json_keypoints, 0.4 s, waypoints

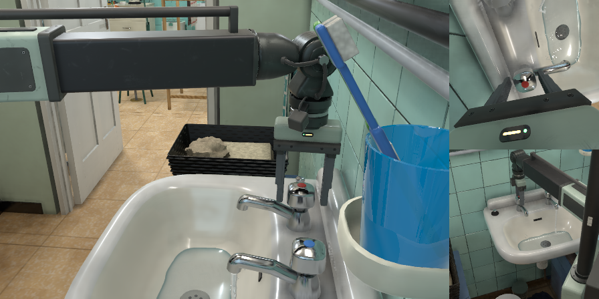R 454 671 127, 0 0 -100, -75 -66 0, 68. Camera 879 150 508, -72 57 -40, 62 78 0
{"arm": {"points": [454.4, 671.0, 246.6, 487.4, 699.7, 126.5, 421.4, 641.8, 126.6]}}

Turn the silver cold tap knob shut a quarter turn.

{"arm": {"points": [454.6, 670.7, 261.7, 487.4, 699.5, 141.7, 421.3, 641.8, 141.8]}}
